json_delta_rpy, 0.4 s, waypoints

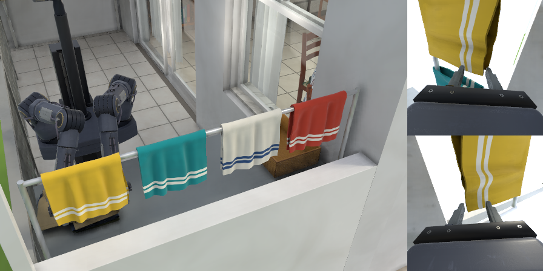R 710 -206 1068, 87 0 50, -50 0 87, 50. L 716 7 1079, 86 1 50, 50 0 -86, 50. Base. Camera 1796 -185 2143, -72 34 -60, 43 90 0

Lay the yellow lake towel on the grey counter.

{"right": {"position": {"x": 1.3, "y": 0.5, "z": 1.2}}, "left": {"position": {"x": 1.7, "y": 0.1, "z": 2.0}}, "base": {"forward": -0.1, "left": 0.0, "turn_left": 0.0}}
